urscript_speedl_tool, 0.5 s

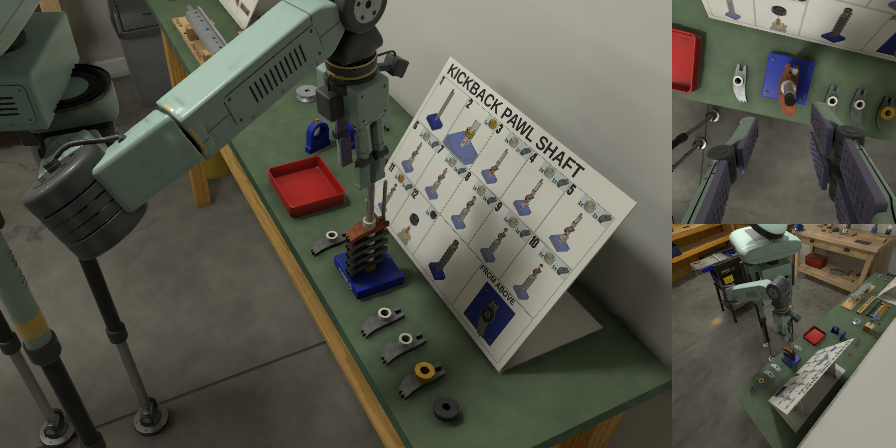R 29 525 712, 7 100 6, 60 1 -80, 44. Base. Camera 761, 0 67 74, 100 0 0

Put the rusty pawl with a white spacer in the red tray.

speedl(in_tool([-0.016, 0.005, 0.167, 0.00, 0.00, 0.00]), a=5)
rq_move(162)
set_base([0.000, 0.000, 0.000])
